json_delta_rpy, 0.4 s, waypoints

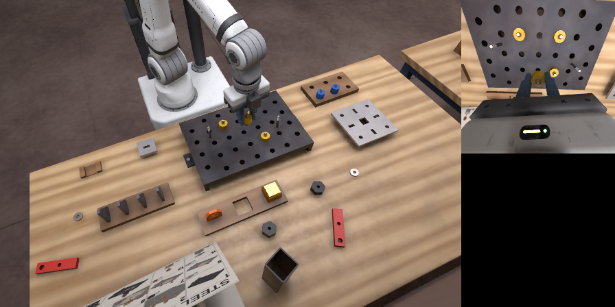R 436 138 924, 0 1 -100, -13 99 1, 27. Base. Camera 909 -76 1522, -53 17 -83, 38 92 -5

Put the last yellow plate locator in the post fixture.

{"arm": {"position": {"x": 23.3, "y": -50.3, "z": -51.1}, "rotation": {"roll": -0.5, "pitch": 0.0, "yaw": -6.5}, "grip": 0.00}}
